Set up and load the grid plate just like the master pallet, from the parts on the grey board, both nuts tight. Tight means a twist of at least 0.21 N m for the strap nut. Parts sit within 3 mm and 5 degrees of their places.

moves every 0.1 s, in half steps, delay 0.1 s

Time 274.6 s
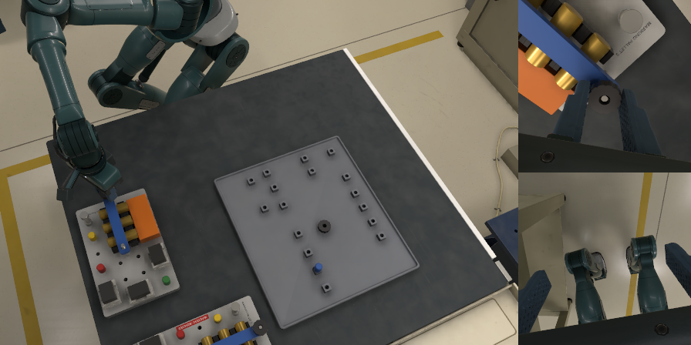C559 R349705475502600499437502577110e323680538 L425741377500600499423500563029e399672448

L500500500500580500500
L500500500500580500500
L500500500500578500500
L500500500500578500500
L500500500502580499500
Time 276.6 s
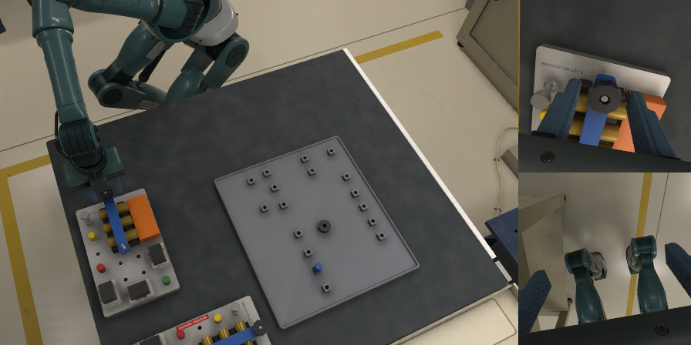C559 R349705475502600499437502577110e323680538 L423741378500600501591499542045e407659447

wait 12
L500500500500488500500
L500500500500464500500
L500500500500446500500
L500500500500440500500
L500500500500440500500
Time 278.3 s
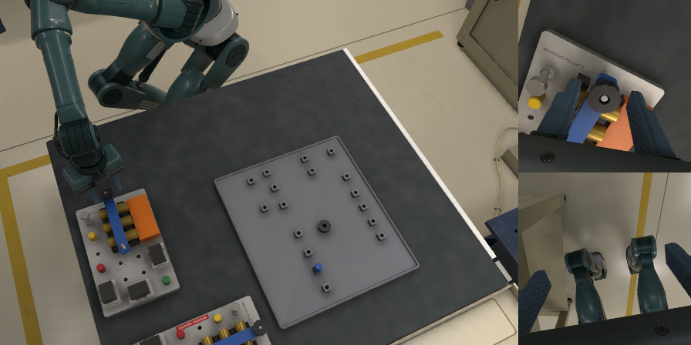C559 R349705475502600499437502577110e323680538 L424741377500600501574500567045e406660447

L500500500498438501500
L500500500498438501500
L500500500500438500500
L500500500500440500500
L499500498500440500500
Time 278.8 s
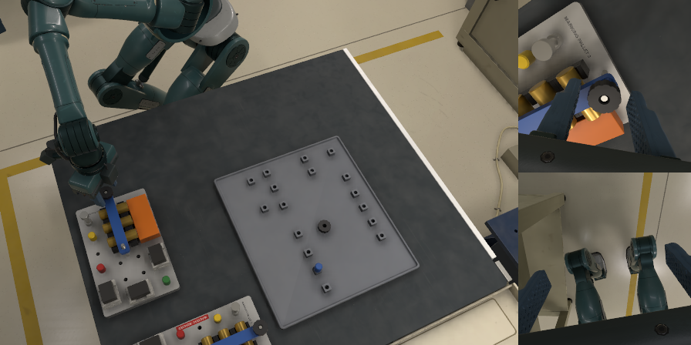C559 R349705475502600499437502577110e323680538 L424741377500600500525500597045e402665447

L500500500500440500500
L500500500500438500500
L500500500500438500500
L500500500500440500500
L500502500498440501500
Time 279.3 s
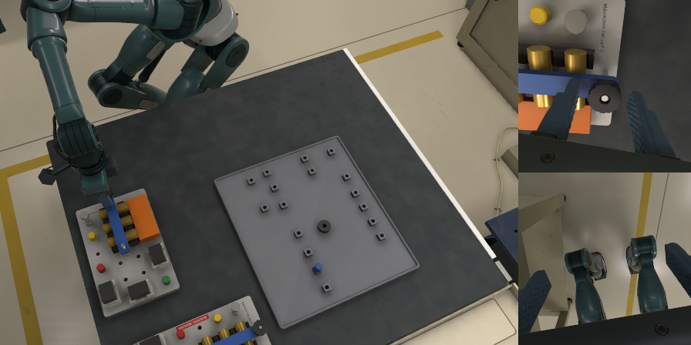C559 R349705475502600499437502577110e323680538 L425741377500600500468500595045e400669448

L500500500498438501500
L500500500500438500500
L500500500500440500500
L500500500500440500500
L500500500500438500500
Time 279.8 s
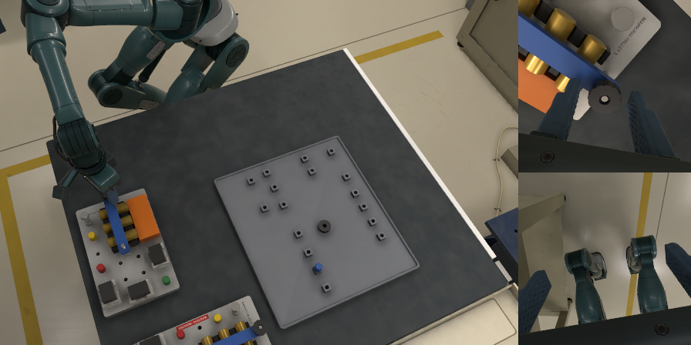C559 R349705475502600499437502577110e323680538 L425741377500600499421500562045e398673448

L500500500500438500500
L500500500500440500500
L500500500500440500500
L500500500500440500500
L500500500500438500500
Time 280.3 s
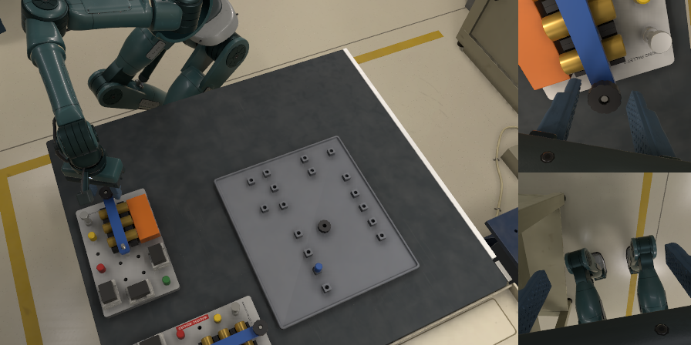C559 R349705475502600499437502577110e323680538 L426741378500600499400500508045e397676447

L500500500500438500500
L500500500500440500500
L500500500500452500500
L500500500499474498500
hold
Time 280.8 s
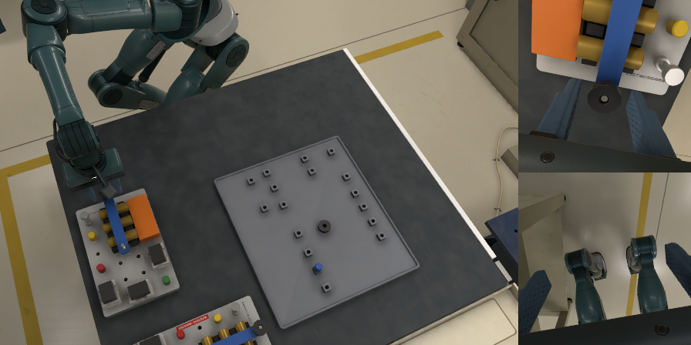C559 R349705475502600499437502577110e323680538 L426741379501600499409500459045e396679447

hold
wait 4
L500500500500500500497
hold
L500500500500500500497
L500500500500500500497
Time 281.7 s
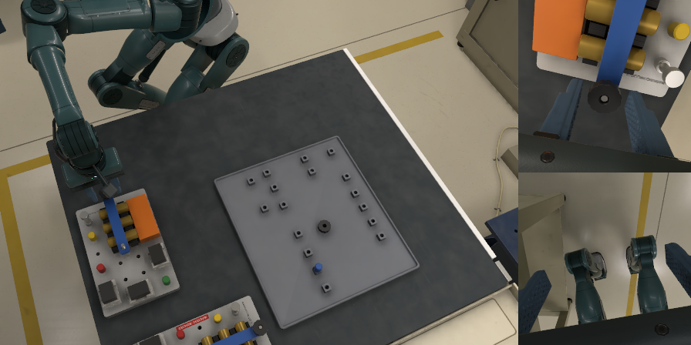C559 R349705475502600499437502577110e323680538 L426741379502600499409501458041e396679447

hold
L500500500500500500497
hold
L500500500500500500497
hold
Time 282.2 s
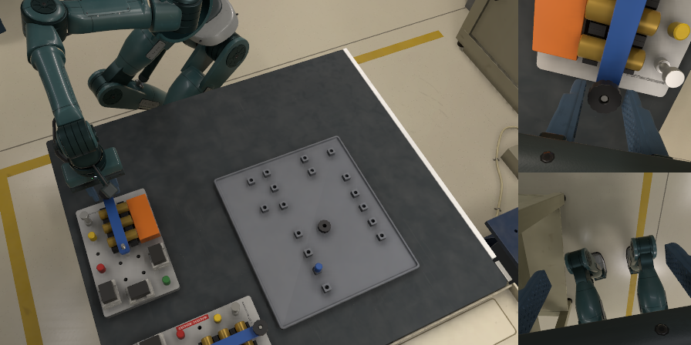C559 R349705475502600499437502577110e323680538 L426741379502600499409501458033e396679447

L500500500500500500497
hold
L500500500500500500497
hold
L500500500500500500497
L500500500500500500497
hold
L500500500500500500497
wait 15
L500500500500514500500
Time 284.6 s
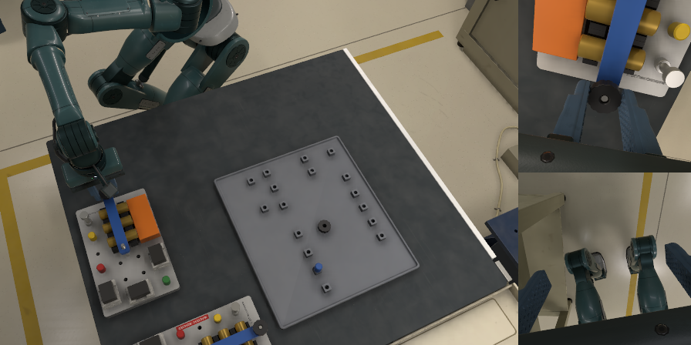C559 R349705475502600499437502577110e323680538 L426741379502600499409501458029e396679447

L500500500501542502500
L500500500501562502500
L500500500500570500500
L500500500500570500500
L500500500500570500500
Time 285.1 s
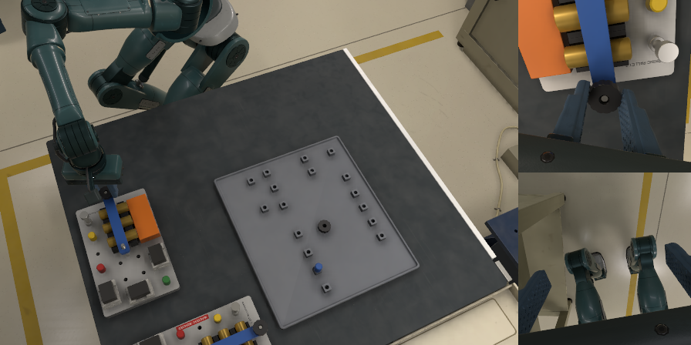C559 R349705475502600499437502577110e323680538 L426741378501600499400501504029e396678447

L500500500500570500500
L500500500500570500500
L500500500500570500500
L500500500500570500500
L500500500502570499500
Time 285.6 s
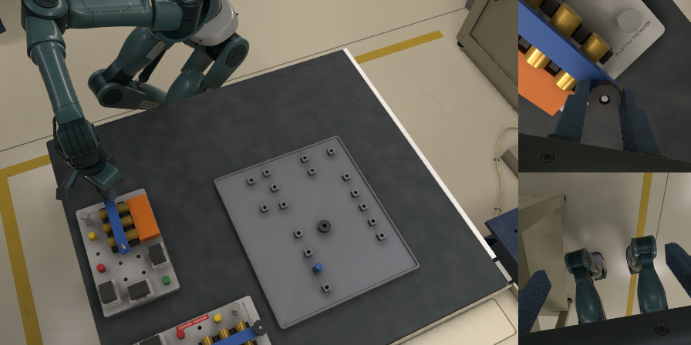C559 R349705475502600499437502577110e323680538 L425741377500600499423501564029e397675448

L500500500502570499500
L500500500500570500500
L500500500500570500500
L500500500500570500500
L500500500500570500500
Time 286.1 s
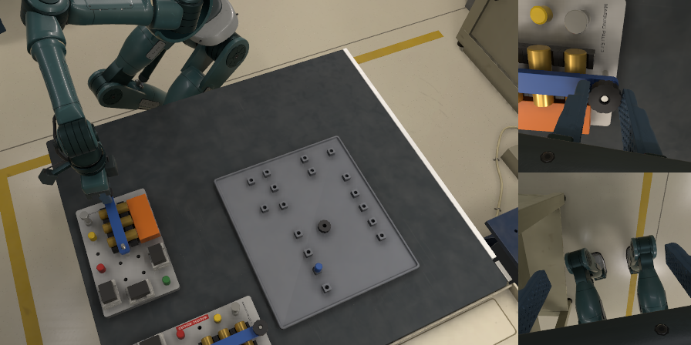C559 R349705475502600499437502577110e323680538 L425741377500600499479501598029e398672448

L500500500500570500500
L500500500502572499500
L500500500502570499500
L500500500500570500500
L500500500500570500500
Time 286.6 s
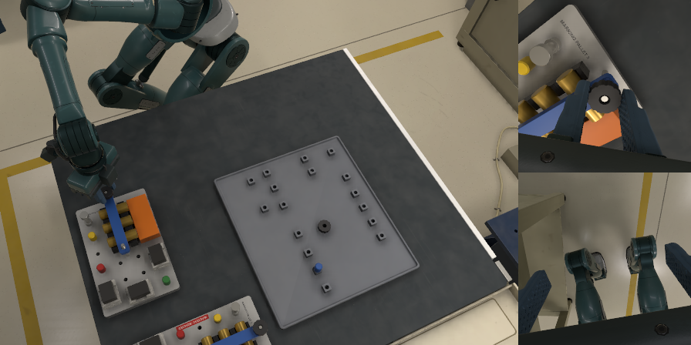C559 R349705475502600499437502577110e323680538 L424741377500600500544500590029e400668448

L500500500500556500500
L500500500500528500500
L500500500500508500500
hold
hold
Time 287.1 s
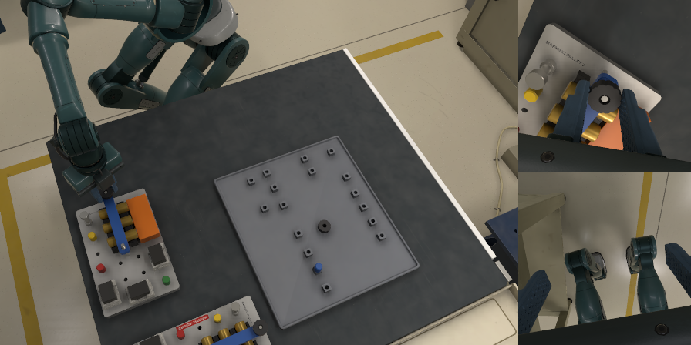C559 R349705475502600499437502577110e323680538 L424741377500600500571500571029e402666448

L500500500500500500516e482534502
hold
hold
hold
hold
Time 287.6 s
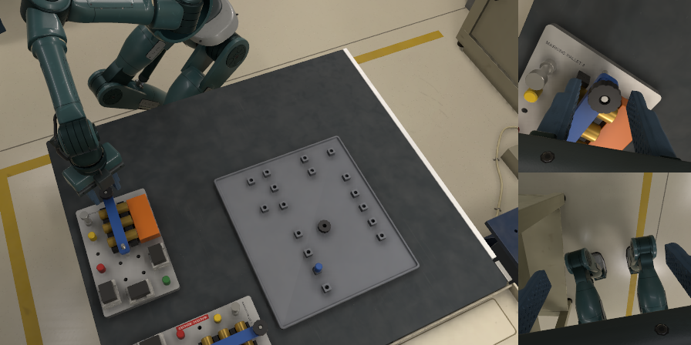C559 R349705475502600499437502577110e323680538 L424741377500600500571500571045e399670448

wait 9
L500500500500500500497
hold
L500500500500500500497
hold
L500500500500500500497
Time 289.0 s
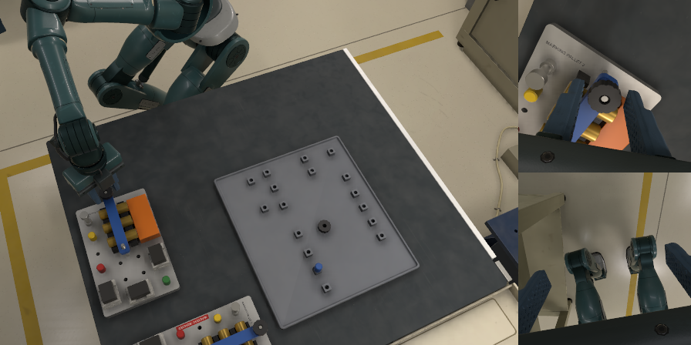C559 R349705475502600499437502577110e323680538 L424741377500600500571500571040e399670448

hold
L500500500500500500497
hold
L500500500500500500497
hold
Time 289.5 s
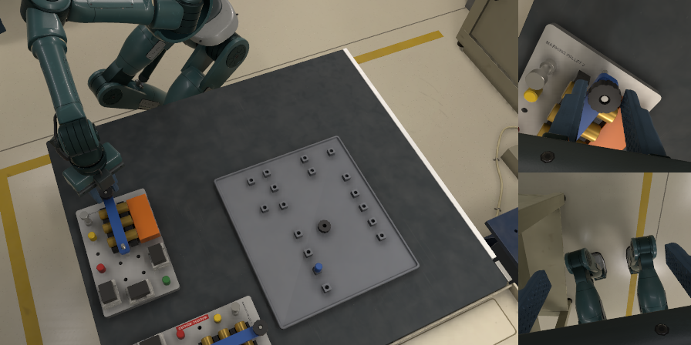C559 R349705475502600499437502577110e323680538 L424741377500600500571500571034e399670448

L500500500500500500497
hold
L500500500500500500497
hold
L500500500500500500497
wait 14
L500500500500500500516
hold
hold
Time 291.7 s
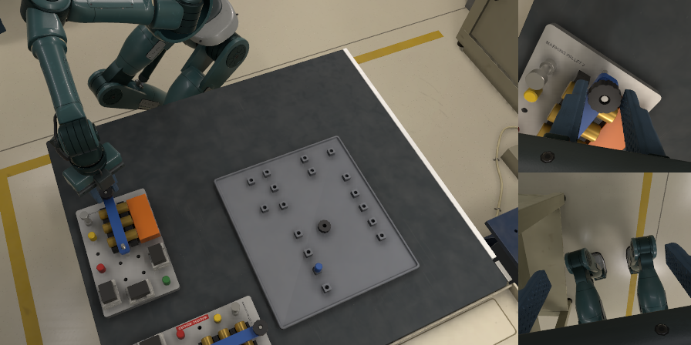C559 R349705475502600499437502577110e323680538 L424741377500600500571500571037e399670448

hold
hold
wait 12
L500500500500488500500
L500500500500464500500
L500500500500446500500
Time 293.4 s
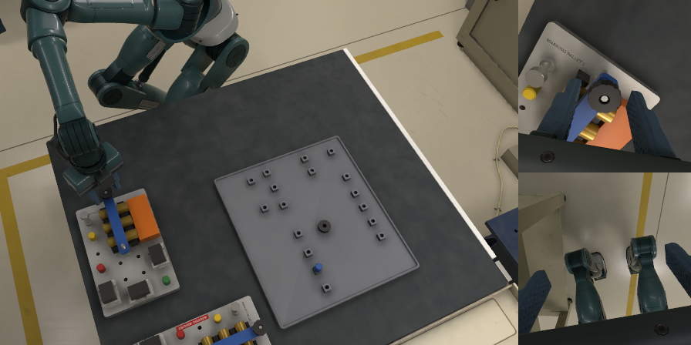C559 R349705475502600499437502577110e323680538 L424741377500600500565500576045e399670448

L500500500500440500500
L500500500498438501500
L500500500498438501500
L500502500501440502500
L500500500501440502500
